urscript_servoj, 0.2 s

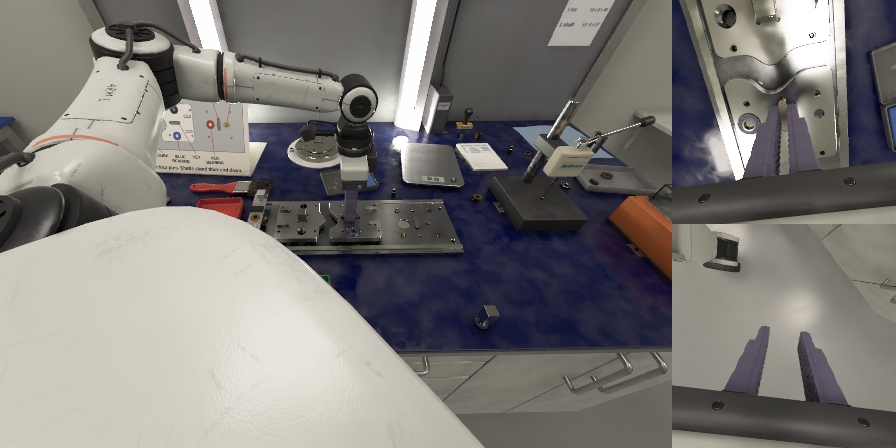R joints 125 59 -109 126 -69 89 -28, 349 -236 180, 0 0 -100, 100 2 0, 35. L joints 108 71 -119 101 94 -78 171, 432 405 46, 0 0 -100, 61 79 0, 9. Torso joints 376. Base. Head 52 46. Camera 120 63 487, 43 55 -72, 78 -62 0
servoj([2.1759, 1.0300, -1.9023, 2.1944, -1.2128, 1.5541, -0.4833]) # right
rq_move(186) # right
servoj([1.8909, 1.2335, -2.0788, 1.7650, 1.6387, -1.3527, 2.9825]) # left
rq_move(237) # left
set_torso([0.376])
set_base([0.000, 0.000, 0.0000])
set_head([0.9023, 0.7995])

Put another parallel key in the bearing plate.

servoj([2.1750, 1.0264, -1.9022, 2.1911, -1.2121, 1.5540, -0.4835]) # right
servoj([1.8802, 1.2297, -2.0807, 1.7555, 1.6378, -1.3416, 2.9769]) # left
rq_move(243) # left
set_base([0.000, 0.000, 0.0001])
set_head([0.9004, 0.7995])
